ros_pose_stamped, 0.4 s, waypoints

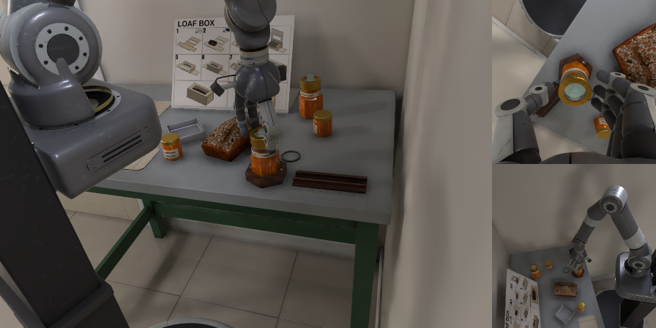R 414 -85 121, 0 0 -100, 53 85 0, 74, tips 0 -49 176, 30 47 178, 0 48 178, -30 47 178. Base. Camera -179 -592 568, 60 58 -56, 63 -76 -11
pose: {position: {x: 0.4145, y: -0.0849, z: 0.1213}, orientation: {x: 0.276, y: 0.961, z: -0.001, w: 0.001}}
gripper: {position: 0.0743}
thumb: {thumb_x: 0.0000, thumb_y: -0.0495, thumb_z: 0.1756}
index: {index_x: 0.0303, index_y: 0.0473, index_z: 0.1778}
middle: {middle_x: 0.0000, middle_y: 0.0481, middle_z: 0.1783}
ring: {ring_x: -0.0303, ring_y: 0.0473, ring_z: 0.1778}
base: {forward: 0.0000, left: 0.0000, turn_left: 0.000}

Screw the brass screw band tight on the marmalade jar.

pose: {position: {x: 0.4165, y: -0.0861, z: 0.1212}, orientation: {x: -0.041, y: 0.999, z: -0.002, w: -0.001}}
gripper: {position: 0.0627}
thumb: {thumb_x: 0.0000, thumb_y: -0.0415, thumb_z: 0.1756}
index: {index_x: 0.0303, index_y: 0.0393, index_z: 0.1778}
middle: {middle_x: 0.0000, middle_y: 0.0401, middle_z: 0.1783}
ring: {ring_x: -0.0303, ring_y: 0.0393, ring_z: 0.1778}
